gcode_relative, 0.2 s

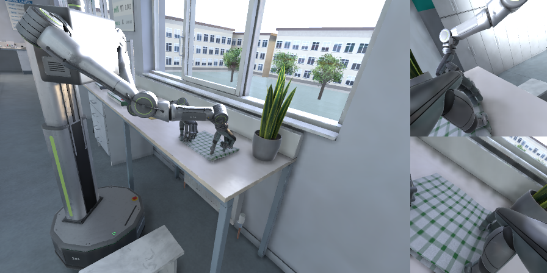R 775 -51 881, -18 -5 -98, 64 75 -16, 58, tips 18 4 148, 18 108 149, 8 52 89, -12 48 78, -25 46 71. L 565 59 877, -3 -43 -90, -58 74 -34, 29, tips 18 -32 148, 25 -79 149, 5 -79 149, -15 -80 145, -32 -83 130. Camera 738 -1000 1380, -4 91 -41, 99 8 9

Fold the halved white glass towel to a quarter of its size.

T1 G91 G1 X0.0 Y0.0 Z0.0 A0.0 B0.0 C0.0 S58.3
T2 G91 G1 X0.0 Y0.0 Z0.0 A0.0 B0.0 C0.0 S34.0
